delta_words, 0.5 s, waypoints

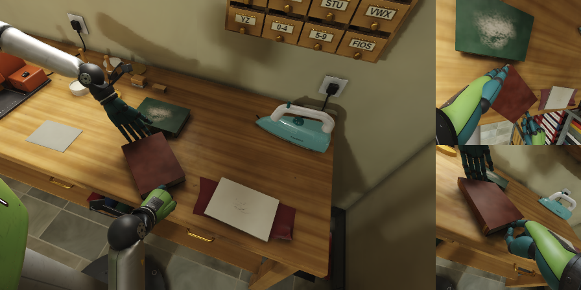R -144 683 282, -9 98 15, 44 -10 89, 0, tips 33 78 95, 27 107 122, 5 40 64, -10 38 59, -22 37 54. L -216 589 491, 59 29 -75, -8 -91 -41, 30, tips 56 -104 74, 27 -143 97, 4 -154 101, -18 -145 97, -40 -123 85. Camera 696, 4 79 61, 100 -6 0

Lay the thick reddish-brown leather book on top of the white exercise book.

R left 10 up 1 away 15 tipaway 0 open 1t500500500i504502500m500500501r500500500l501501500 L right 8 up 2 near 16 tipaway 0t500500500i500500500m500501503r500500499l500500501
